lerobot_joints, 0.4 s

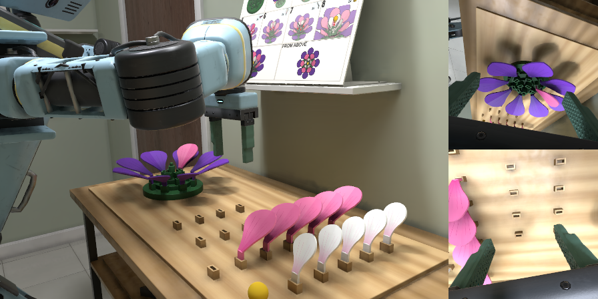R joints 117 72 -77 119 94 -99 40, 432 -356 177, 2 1 -100, -13 99 0, 80. L joints 106 64 -58 127 108 -85 -21, 401 203 225, 2 -44 -90, 100 8 -2, 110. Torso joints 379. Base. Camera 4 -1014 351, 52 83 -21, 84 -53 -4
{"right_j1.pos": 116.8, "right_j2.pos": 71.8, "right_j3.pos": -77.3, "right_j4.pos": 118.9, "right_j5.pos": 94.0, "right_j6.pos": -98.6, "right_j7.pos": 39.5, "right_grip.pos": 72, "left_j1.pos": 105.7, "left_j2.pos": 63.6, "left_j3.pos": -58.2, "left_j4.pos": 126.9, "left_j5.pos": 108.0, "left_j6.pos": -85.1, "left_j7.pos": -20.8, "left_grip.pos": 100, "t1.pos": 379.4, "forward.pos": 0.0, "left.pos": 0.0, "turn_left.pos": 0.0}

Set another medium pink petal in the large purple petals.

{"right_j1.pos": 112.7, "right_j2.pos": 86.2, "right_j3.pos": -75.8, "right_j4.pos": 114.8, "right_j5.pos": 92.2, "right_j6.pos": -96.7, "right_j7.pos": 27.4, "right_grip.pos": 72, "left_j1.pos": 105.7, "left_j2.pos": 63.6, "left_j3.pos": -58.2, "left_j4.pos": 126.9, "left_j5.pos": 108.0, "left_j6.pos": -85.2, "left_j7.pos": -20.8, "left_grip.pos": 100, "t1.pos": 379.3, "forward.pos": -0.1, "left.pos": -0.1, "turn_left.pos": 0.0}
